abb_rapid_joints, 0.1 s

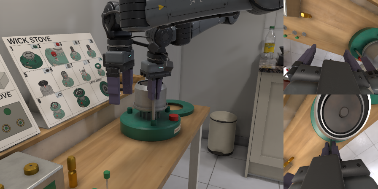R joints 6 -1 -74 78 16 -83 87, 236 103 163, 11 -7 -99, -50 -87 0, 11. L joints -27 -7 22 114 -50 -85 41, 242 290 212, 0 0 -100, 24 -97 0, 94. Torso joints 745. Base. Camera -135 834 400, 48 -83 -27, -87 -50 0
T_ROB_R: MoveAbsJ [6.1,-1.1,-73.6,78.5,16.0,-82.9,87.3], vmax, fine, tool0;
T_ROB_R: g_MoveTo 10.8;
T_ROB_L: MoveAbsJ [-26.7,-7.3,21.8,114.4,-49.7,-85.4,41.1], vmax, fine, tool0;
T_ROB_L: g_MoveTo 94.0;
Set_torso [745.2];
Set_base [0.0,0.0,0.0];

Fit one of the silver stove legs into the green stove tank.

T_ROB_R: MoveAbsJ [6.3,-1.1,-73.6,78.5,16.0,-83.1,87.3], vmax, fine, tool0;
T_ROB_R: g_MoveTo 20.8;
T_ROB_L: MoveAbsJ [-26.6,-7.2,21.7,114.3,-49.7,-85.4,41.1], vmax, fine, tool0;
Set_base [-0.1,0.1,0.0];
